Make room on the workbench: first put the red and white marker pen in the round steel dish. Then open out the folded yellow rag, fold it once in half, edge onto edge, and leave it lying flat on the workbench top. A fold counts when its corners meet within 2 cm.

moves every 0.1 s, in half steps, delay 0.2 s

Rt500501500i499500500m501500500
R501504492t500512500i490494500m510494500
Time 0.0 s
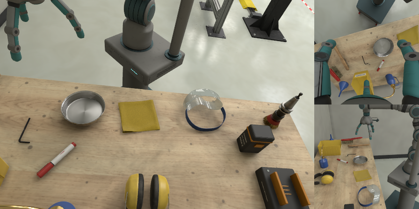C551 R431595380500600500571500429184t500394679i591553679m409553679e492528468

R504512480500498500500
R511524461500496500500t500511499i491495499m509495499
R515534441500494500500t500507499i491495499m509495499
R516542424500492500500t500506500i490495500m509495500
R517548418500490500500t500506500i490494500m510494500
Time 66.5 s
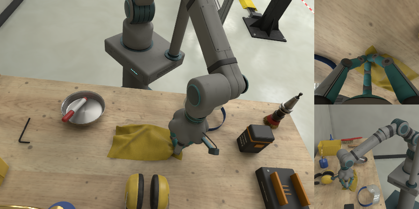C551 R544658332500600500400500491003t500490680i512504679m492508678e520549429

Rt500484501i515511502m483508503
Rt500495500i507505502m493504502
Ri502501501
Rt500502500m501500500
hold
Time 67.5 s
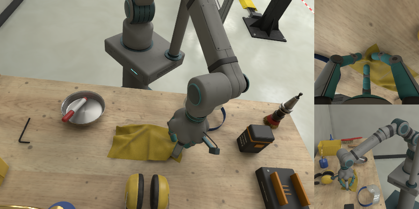C551 R544655332500600500400500492035t500473679i524514679m476514679e520548430

R471426490t500504498i494496497m506497497
R445436486t500502500i498499500m503498500
R424448484t500505498i493496496m507496497
R416458483t500510496i488493493m511493494
R412462481500498500500t500502499i497499499m502499499
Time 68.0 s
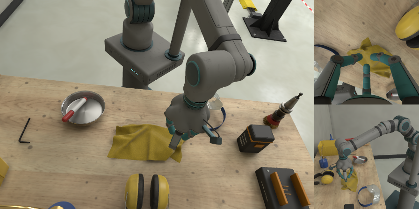C551 R534637329500600500400500491027t500476678i520512678m480512678e515544433

R414462481t500503499i495498499m504498499
R418466483t500493503i509505505m492505505
R429472486t500495503
R447478490
R465486495
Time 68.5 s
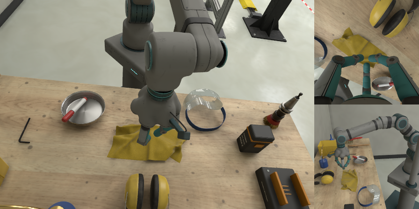C551 R510627324501600500400501491027t500476678i520511678m480512678e508544431

R484492495
hold
hold
hold
R502508500500506500500
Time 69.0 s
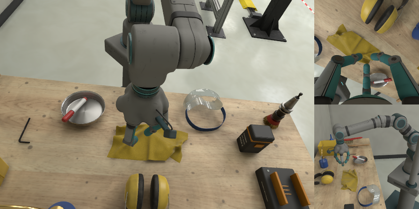C551 R507626324500600500400500491030t500475679i521512678m479512679e506544430

R506516498500512500500
R510530497500522500500
R514540495500528500500
R517548493500532500500
R517548493498536500500
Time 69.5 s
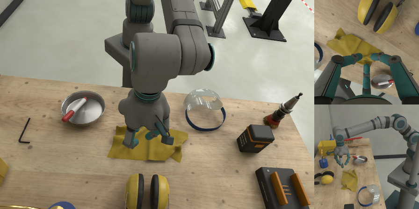C551 R509632323500600500400500506030t500475679i521512678m479512679e507545429

R518548495498536500500
R517548493500536500500
R517548493500534500500
R516544495500530500500
R512532495498522500500
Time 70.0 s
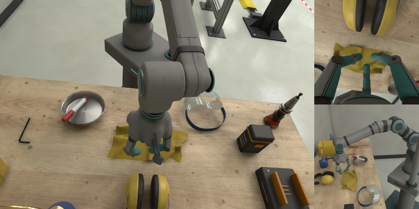C551 R514645321500600500408500539030t500475679i521512678m479512679e510549425

R508520497498516500500
R504508498
hold
hold
hold
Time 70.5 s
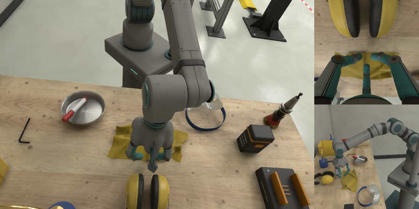C551 R516651320500600499413500550030t500475679i521512678m479512679e511551423

hold
R501508508502500500500
R501520514
R501528512
R499526508
R498516504
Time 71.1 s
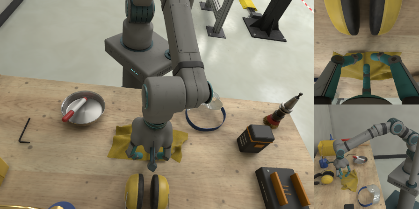C551 R516655322500600500413500550030t500475679i521512678m479512679e511551424

R500506500
R500500500500500498500
hold
R500498500
hold
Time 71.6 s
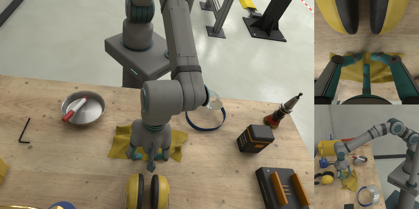C551 R516657323500600500413500550030t500475679i521512678m479512679e510551424

hold
R500502500
R500506500
R500508500
R500508500
R500508500500500502500
R500508500
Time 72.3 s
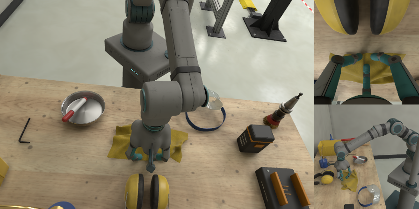C551 R516658322500600500413500550030t500475679i521512678m479512679e511551423

R500508500
R500500500
hold
hold
Rt500499500
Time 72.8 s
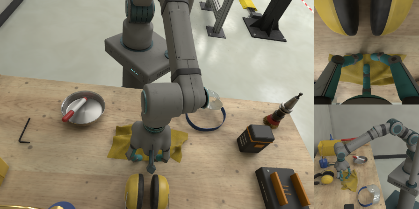C551 R516658322500600500413500550029t500476679i521512678m479513679e511552423

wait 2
Rt500500501m501499500
Rt500504500i496498500m504497500
R498502502
R498504502t500505500m504497500
R500504500t500504500i496498500m505498500
R500504500t500504500i496498500m504498500
R500506500t500504500i496498500m505498500
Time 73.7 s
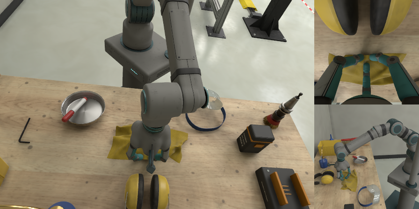C551 R516659322500600500413500550019t500481679i517510679m483509679e511552423

Rt500504500i496498500m504497500
Rt500504500i496498500m504498500
Rt500504500i496498500m504497500
Rt500504500i496497500m504497500
Rt500504501i496497500m505497500
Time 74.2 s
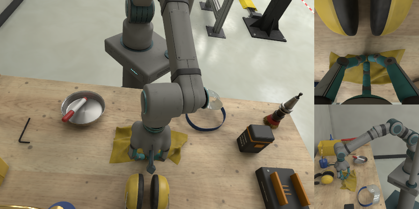C551 R516658322500600500413500550006t500488679i512507679m489506679e511552423

Rt500505500i495497500m501500500
Rt500504499i494497499
Rt500501499i495497499
Rt500512494i486491491m515491491
R500508504t500521488i476485481m526484482
R500506504t500527483i469481473m533481474
Rm532481474
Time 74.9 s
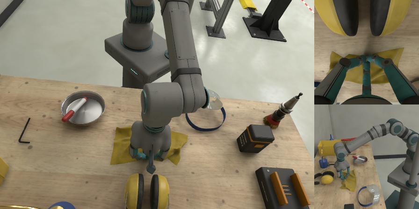C551 R516658322499600500413500550002t500490680i509506680m490506680e511552423

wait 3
R500506502
R500498502496500500500
R500492506492500499500t500526483
R499486510484500499500
R499476514478500500500
R501470512478500500500
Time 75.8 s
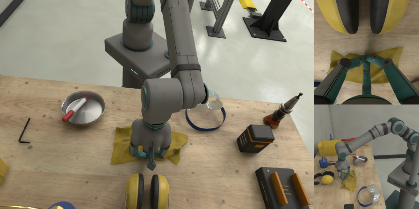C551 R516657323500600494413503550001t500490680i509506680m491506680e510548428

R499474510482500499500
R499484508488500499500
hold
hold
hold
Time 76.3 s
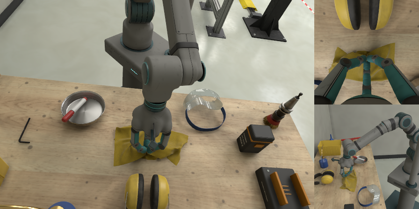C551 R516652325500598480413511549001t500490680i509506680m491506679e508541438

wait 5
R500498500498500500500
R500490504496500500500
R501480512494500500500
R500466522488500501500
R500454528484498501500
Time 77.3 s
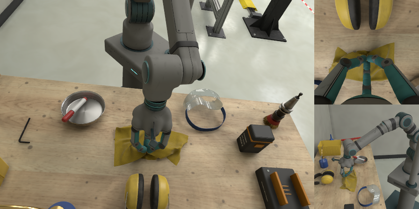C551 R516650326500598478413511549001t500490680i509506680m491506679e508540441

R501448534482498499500
R499450540482500499500
R498454548482500499500
R498462554480500500500
R501470558480500500500
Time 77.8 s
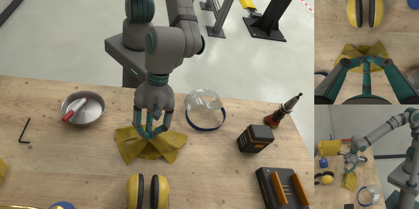C551 R516637336500592461413520545001t500490680i509506680m491506679e503533463

R501478562480500502500
R499488564482500501500
R499496566484500499500
R499506562486500499500
R499510556488500499500
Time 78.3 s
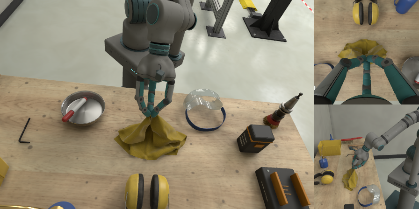C551 R516631350500584446413527542001t500490680i509506680m491506679e495532489

R500512544492500499500
R500508530494500500500
R501504514
R500500504
hold
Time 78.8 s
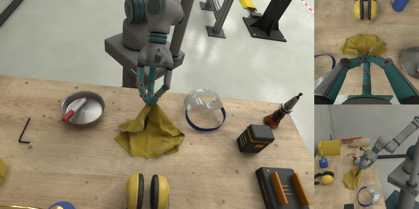C551 R516633362500579438413530539001t500490680i509506680m491506679e488536502

hold
hold
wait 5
R499506508
R499516518504500500500
R500526530508500499500
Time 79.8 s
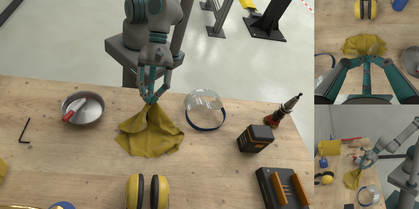C551 R515634363500579439413530539001t500490680i509506680m491506679e488536502

R499534538510500499500
R499542542512500499500
R499546542514500499500e494508502
R499546536522500500500e505500484
R500544528528500500500
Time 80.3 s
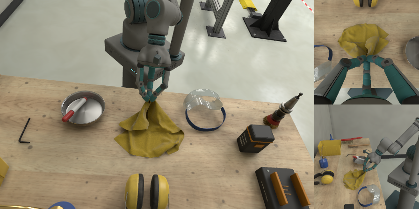C551 R515644373500585447413527542001t500490680i509506680m491506679e487538504

R502544524532500499500
R500542520532500501500
R501532514526500500500
R501522510518500501500
R500512506
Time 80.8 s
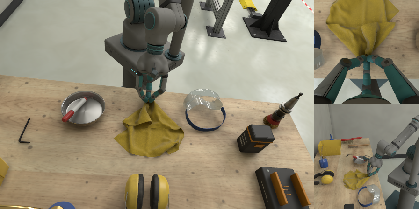C551 R515656380500595470413515547001t500490680i509506680m491506679e493534491

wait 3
Ri470482474m530481475
Rt500516489i479488482m521487483
Rt500498496i498499493m501498494
Rt500484499i512507498m487506499
Rt500482501i515508500m485508501
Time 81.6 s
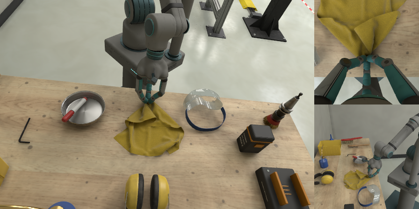C551 R516657381500596474413513548002t500490678i510506679m491506678e494534489

Rt500484502i516509503m484509503
Rt500494501i508504502m493504502
Rt500499500i502501501
Rt500502500i499499500
Rt500503499i497498499m503499499
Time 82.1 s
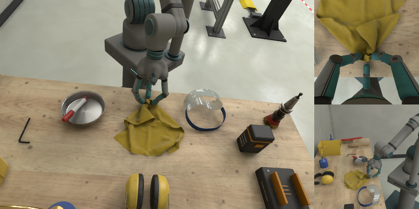C551 R516657381500596474413513548035t500472679i524514679m477513679e494534489

Rt500504498i496497498m504498498
Ri496498498
hold
Rt500501500
R500492500
R500476504
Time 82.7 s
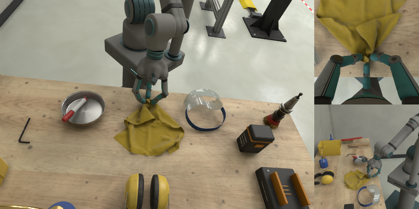C551 R516657381500596474413513548027t500476677i520512677m480511677e494534489

R496454504t500497502i503502502m496502502
R490428501
R479416486506500500500t500499501i501500501m499500501
R463424463520500500500t500505498i494496498m506496498
R449436446530502500500t500502499i498499499m502499499
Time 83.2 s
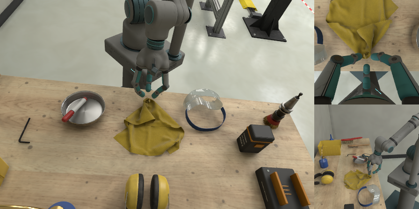C551 R513643381500597474413513548032t500474679i522513679m477513679e492533496

R445446436532502499500i501500500m500500501
R449456442526500502500t500498501
R462470457518500503500i502501501m498501501
R478482474510500501500
R491492489
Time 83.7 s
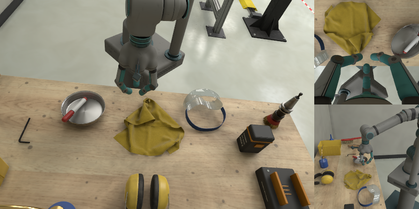C551 R500629367501600499413501550029t500475679i521512678m479512679e499531472

R498498498
hold
hold
R512512497500496500500t500497500i502501500m498501500
R523528492502492500500
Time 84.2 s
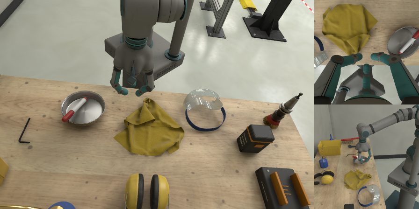C551 R499629366500600500413501550030t500475679i522512679m479512679e500531470

R539548487502488500500t500498500
R553564484500486500500t500501500i499500500m501500500
R561572483500482500500t500506498i493496497m507496497
R559570483498482500500t500503500i498499500m502499500
R545554486498486500500t500506497i492496496m508495496
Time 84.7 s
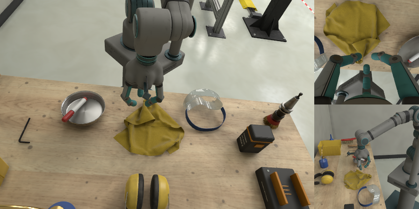C551 R512644362500600501407499537027t500476678i520511677m480511678e503533461

R529536492500492498500t500498501i502501501m498501501
R514516497500496498500t500504499i495497498m506497498
R504504500t500507497i491495495m509495495
Rt500498501i503502502m497502502
hold
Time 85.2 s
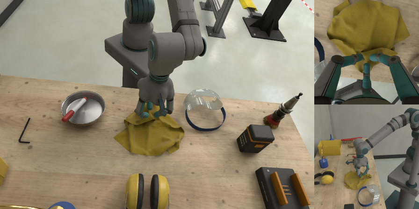C551 R518651361500600501405499532016t500480677i515509675m485508676e506535456

R500502500t500494503
R500510498498500500500
R500520498
R500526500498500500500
R500524500
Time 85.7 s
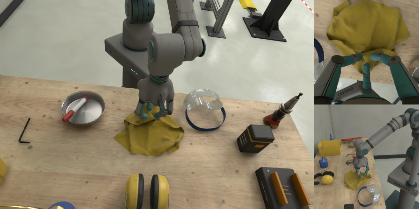C551 R518654360500600500405500532028t500476679i521512679m479512679e506535456

R500514500
hold
hold
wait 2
R500504502
R500506502
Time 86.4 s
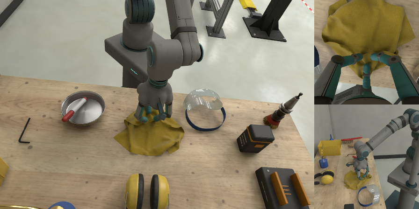C551 R518657360500600499405500532028t500476679i521512679m479512679e506536455

R500508500
R498508500
R498508500
R500508502500502498500
R500510502
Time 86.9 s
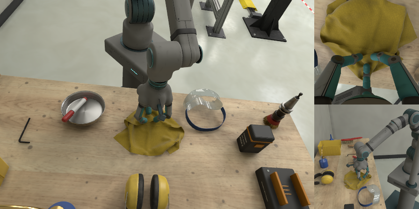C551 R518658360500600499405500532028t500476679i521512679m479511678e506536454

R500498500500500500500m498501501
hold
Rm498502501
hold
hold
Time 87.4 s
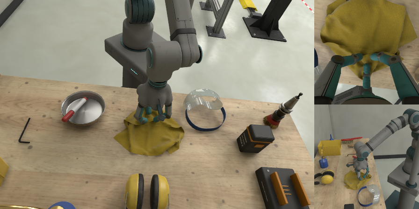C551 R518658360500600500406500533028t500476679i521512679m480512678e506536454

Rm498501501
R500502500t500505500i496498500m503498501
hold
R500504500i496497500m504498500
Rt500505500i496497500m504497500
Rt500505500i496497500m504497500
Rt500505500i495498500
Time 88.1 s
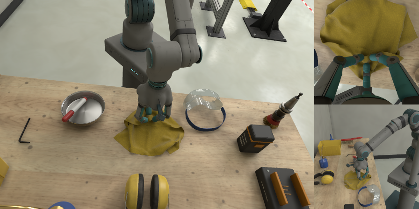C551 R518658360500600500406500533018t500481679i517510679m484510678e506536454

Rt500505500i495498500m504498501
Rt500505500i495497500
Rt500505500i495497500m504498500
Rt500505500i495497500m504498500
Rt500506500i494497499m501500500
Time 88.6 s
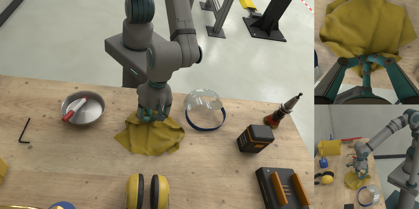C551 R518658360500600500405500533006t500488679i512507680m488507679e506536454

Rt500507499i493496499
Rt500508495i490494494m508495495
R498506502t500518489i478487485m521488487
Rt500526483i468481474m530482477
Rt500528482i466480472m532482475
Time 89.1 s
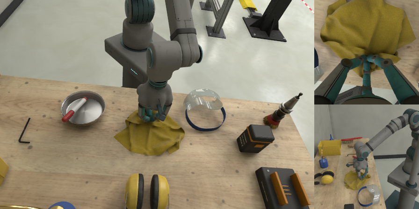C551 R518658360500600499405501533002t500490680i509506681m490505679e506536454

R500504502
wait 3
R496494502500500496500
R492486505497500490500
R489476507495500484500
R487470507494500480500
R486470503495500482500
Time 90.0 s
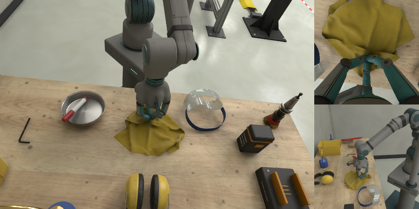C551 R516654361509600497406509532001t500490680i509505680m490505679e504535457

R490478503497500488500
R496488502500500494500
R498496500
hold
hold
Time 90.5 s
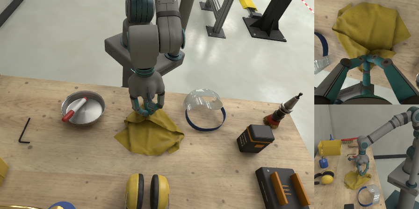C551 R515650362517598494407517532001t500490680i509505680m490505679e502534461

hold
R496492504
R491484509500500498500
R485476511498498496500
R483474513498498496500
R485476513
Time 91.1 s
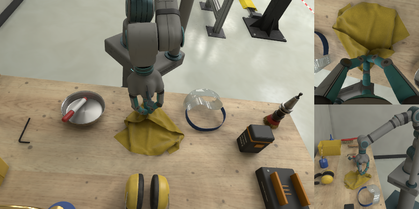C551 R513648363517598494407518532001t500490680i509505680m490505679e501533464

R491482509500500498500
R494490504
hold
hold
hold
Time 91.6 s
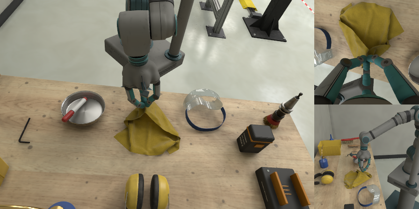C551 R511644365520598493407521531001t500490680i509505680m490505679e500532468

R508498501502500506500
R516498501505500512500
R522496502506500520500
R524496504506500522500
R524498504506500520500
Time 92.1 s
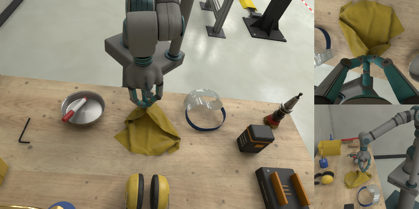C551 R513643366511599496406512532001t500490680i509505680m490505679e501532467

R518500503505502516500
R510498501
R502498500500500502500
R500500500
hold
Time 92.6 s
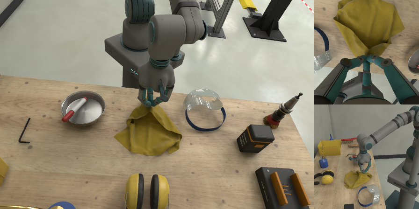C551 R517643366500600500405500533001t500490680i509505680m490505679e503532465

hold
Rt500524484i470483475m528484478
Rt500510491i485491487m514492489
Rt500494497i503501496m497502498
Rt500489499i510505499m491506500
Rt500488500i511507500m490507501
hold
Rt500497501i504502501m497502501
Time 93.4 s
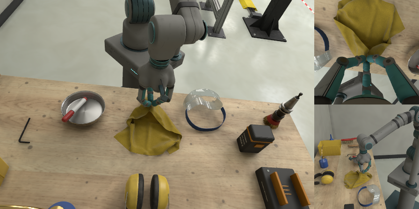C551 R517643366500600500405500533013t500483678i513507678m486508677e503532465

Ri500500501
Rt500501500i499499500
Rt500501500
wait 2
R500484500
R500470498
